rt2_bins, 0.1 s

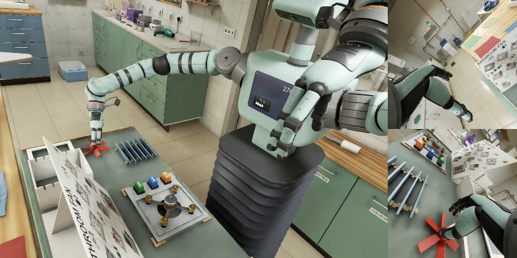R 474 -460 918, 0 1 -100, 54 84 1, 43, tips 13 12 105, 18 67 105, 3 67 105. L 511 266 1368, 0 0 -100, -100 0 0, 81, tips 13 10 103, 18 -89 104, 3 -90 105. Base. Camera 797 367 1512, -62 -60 -51, -75 65 14

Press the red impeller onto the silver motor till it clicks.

0 130 124 126 128 128 127 118 128 128 128 128 128 128 128 128 128 128 128 128 128 128 128 0 128 128 128 128 128 128 128 128 128 128 128 128
